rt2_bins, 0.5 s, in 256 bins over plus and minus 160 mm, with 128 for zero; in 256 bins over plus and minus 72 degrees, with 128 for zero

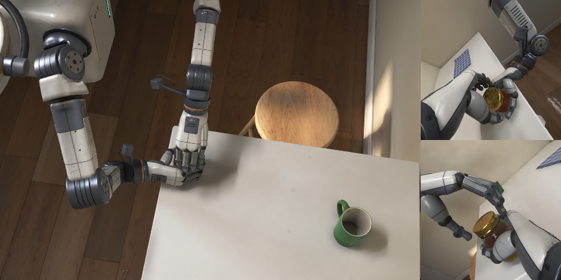R 347 -151 48, 55 81 -19, 83 -56 2, 33, tips 20 21 121, 22 70 122, 4 68 124, -12 73 121, -27 83 109. L 328 -175 102, 0 1 -100, 1 100 1, 74, tips 15 -3 124, 21 -91 126, 4 -92 125, -12 -91 122, -28 -93 108. Camera 454 -872 1528, -4 46 -89, 99 15 3

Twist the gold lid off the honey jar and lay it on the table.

0 128 128 128 128 128 128 206 128 128 128 128 128 128 128 128 128 128 128 128 128 128 128 129 129 129 128 128 53 60 128 128 128 128 128 128 128 128 128 128 128 128 128 128 128
